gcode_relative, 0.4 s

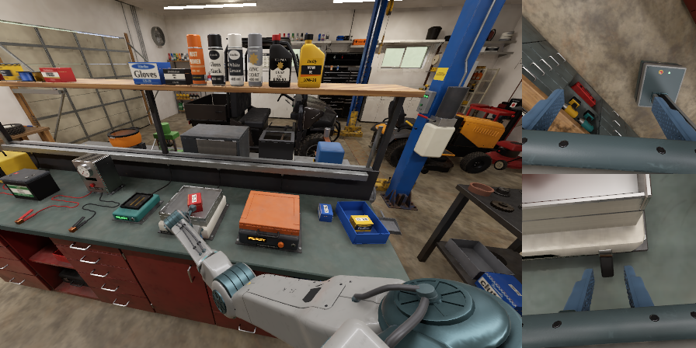R 799 -158 49, 30 -30 -91, -71 -71 0, 37. L 440 621 535, 0 0 -100, 0 -100 0, 110. Camera 129 -49 753, 70 -50 -51, -58 -81 0

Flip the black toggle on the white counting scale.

T1 G91 G1 X0.3 Y-0.6 Z-6.6
